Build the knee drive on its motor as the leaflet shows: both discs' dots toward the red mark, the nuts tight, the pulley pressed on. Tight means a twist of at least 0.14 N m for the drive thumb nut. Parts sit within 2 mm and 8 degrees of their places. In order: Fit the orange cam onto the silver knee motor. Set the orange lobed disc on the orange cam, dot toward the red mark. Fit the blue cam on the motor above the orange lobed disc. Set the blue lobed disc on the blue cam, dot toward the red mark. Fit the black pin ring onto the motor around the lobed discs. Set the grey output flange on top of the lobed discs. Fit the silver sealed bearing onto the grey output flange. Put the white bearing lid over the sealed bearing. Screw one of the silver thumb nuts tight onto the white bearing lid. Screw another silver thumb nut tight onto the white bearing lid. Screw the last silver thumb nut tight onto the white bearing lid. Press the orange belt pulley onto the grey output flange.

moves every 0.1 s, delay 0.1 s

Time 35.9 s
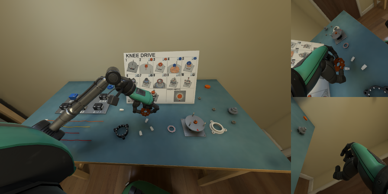C543 R638579278555571545509442581022t517521607i517573608m506544575r490540566l478539559e600547153 L497591321499600499400499502025t516480607i517426608m506455563r490457556l478458551e405578288 E522536

L557496497
L557498496
L557498496
L557499494
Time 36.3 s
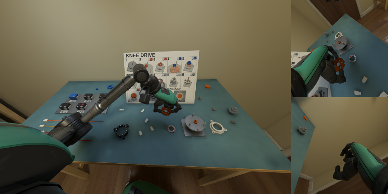C543 R638579278554571545509442581022t517521607i517573608m506544575r490540566l478539559e600547153 L518590320499600499400499503025t516480607i517426608m506455563r490457556l478458551e426582299 E522536

L556500492
L553503490
L549505488
L538505488
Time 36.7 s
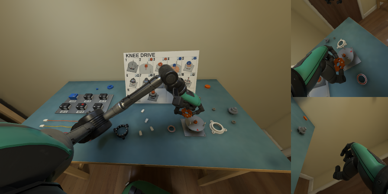C543 R638579278554571545509442581022t517521607i517573608m506544575r490540566l478539559e600547153 L543592316499600499400499503025t516480607i517426608m506455563r490457556l478458551e446582303 E522536

L525504490
L512503493
L504501497
L501500499500501499500
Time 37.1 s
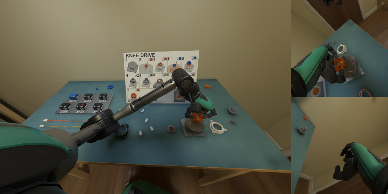C543 R638579278554571545509442581022t517521607i517573608m506544575r490540566l478539559e600547153 L552594313499600500400499503025t516480607i517426608m506455563r490457556l478458551e455582302 E522536

hold
hold
L500501499496495498500
L500503499493490498500
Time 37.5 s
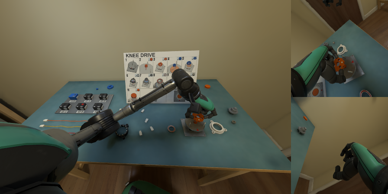C543 R638579278554571545509442581022t517521607i517573608m506544575r490540566l478539559e600547153 L552594313500600500400500504025t516480607i517426608m506455563r490457556l478458551e455582302 E522536

L499506499493490498500
L500508499494492498500
L500511500
L500512500499498500500
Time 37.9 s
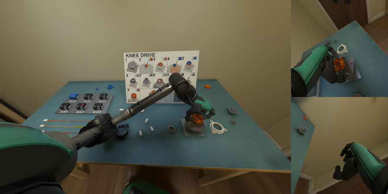C543 R638579278554571545509442581022t517521607i517573608m506544575r490540566l478539559e600547153 L552597312504599490401503490025t516480607i517426608m506455563r490457556l478458551e453585299 E522536

L500508500
hold
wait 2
L499501499
L498503499
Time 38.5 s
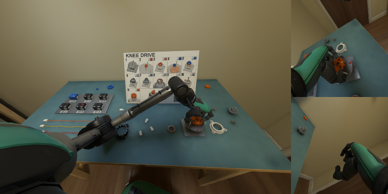C543 R638579278554571545509442581022t517521607i517573608m506544575r490540566l478539559e600547153 L552599312504599489401503489025t516480607i517426608m506455563r490457556l478458551e453586298 E522536

L499504499
L500503500
L500502500
L500502500
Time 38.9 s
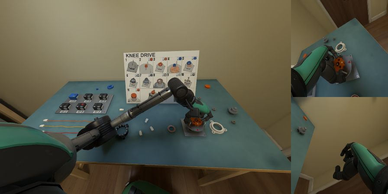C543 R638579278554571545509442581022t517521607i517573608m506544575r490540566l478539559e600547153 L552601312504599489401503489024t516480607i517426608m506455563r490457556l478458551e452587298 E522536

L500503500
L500503500
L500503500
L500503500
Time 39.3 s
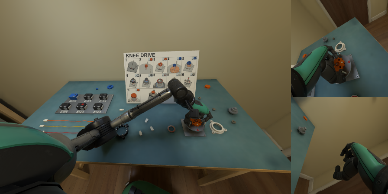C543 R638579278554571545509442581022t517521607i517573608m506544575r490540566l478539559e600547153 L552602312504599489401503489024t516480607i517426608m506455563r490457556l478458551e452587297 E522536

L500503500
L500503500
L500503500
L500505500
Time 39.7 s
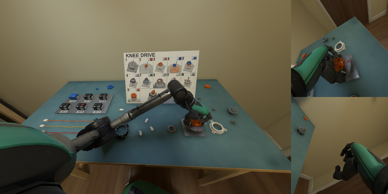C543 R638579278554571545509442581022t517521607i517573608m506544575r490540566l478539559e600547153 L552603312504599490401503489024t516480607i517426608m506455563r490457556l478458551e451587297 E522536

L500500500
hold
hold
hold
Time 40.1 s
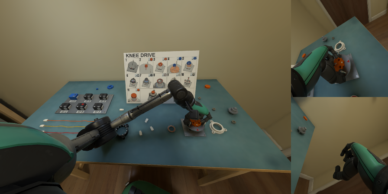C543 R638579278554571545509442581022t517521607i517573608m506544575r490540566l478539559e600547153 L552603312504599490401502489025t516480607i517426608m506455563r490457556l478458551e452587297 E522536

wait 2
Lt501491498i501509497
Lt500496500i500504499
Lt500501500i500500501
Lt499501500i500499500
L499500500t498502501i500498500
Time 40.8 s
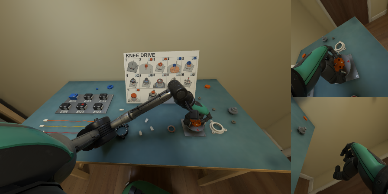C543 R638579278554571545509442581022t517521607i517573608m506544575r490540566l478539559e600547153 L552603312504599490401503489026t515481607i516425609m506455563r490457556l478458551e451587297 E522536

Lt498502501i500498499
Lt499502501
L500500500t499502501
Lt500502500
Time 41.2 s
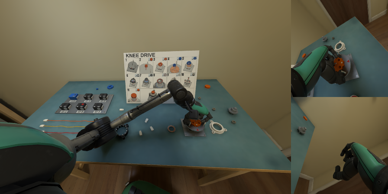C543 R638579278554571545509442581022t517521607i517573608m506544575r490540566l478539559e600547153 L552603312504599490401503489028t514482607i516423608m506455563r490457556l478458551e451587297 E522536

L500499500t501506504i499496504m500501503r500501502l500501501
L500498500t502507505m500501506r500502506l501503503
L500497500t502508505i499497503m500500507r500501504l501502505
L499498500t502508504m500500506r500501503
L499499500m500500506r500501505l500500502
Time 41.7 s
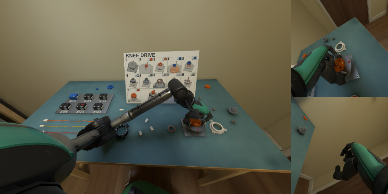C543 R638579278554571545509442581022t517521607i517573608m506544575r490540566l478539559e600547153 L552602312504599490401503489034t515486611i515419612m506456568r490459560l479461553e452587297 E522536

Lt501505502l500500503
Lr500500504l500500503
hold
Lt501502500r500500501l500500502
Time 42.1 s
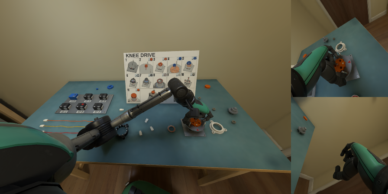C543 R638579278554571545509442581022t517521607i517573608m506544575r490540566l478539559e600547153 L552601312504599490401503489038t515490613i515419612m506456574r490460565l479461557e452587298 E522536

Lt501501500
hold
L499496499t501500500
L499488499t500498498i500501498
L493476504t500491494i501507496
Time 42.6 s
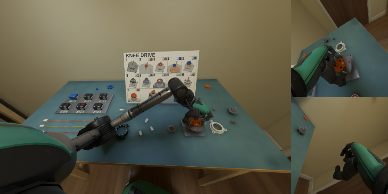C543 R638579278554571545509442581022t517521607i517573608m506544575r490540566l478539559e600547153 L552600312504599489401502489038t516491612i515419612m506456574r490460566l478461559e452587298 E522536

L484468509501500500500t499498499i502512496
L470467516504500499500t499500501i501508499
L457471522507500498500t500496498i500502499
L449478527512500497500t501497497i500502500
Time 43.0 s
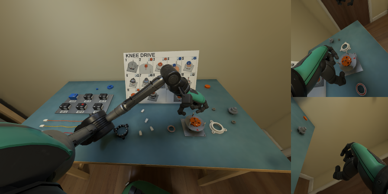C543 R638579278554571545509442581022t517521607i517573608m506544575r490540566l478539559e600547153 L543587317505600494401504489030t515487611i517429608m506456574r490460566l478461559e449583301 E522536

L446483528517499497500t502492496i501503500
L444488528520499496500t501492499i500501500
L444491527522499495500t500497499i500505499
L444494527524499494500t500499500i500501500
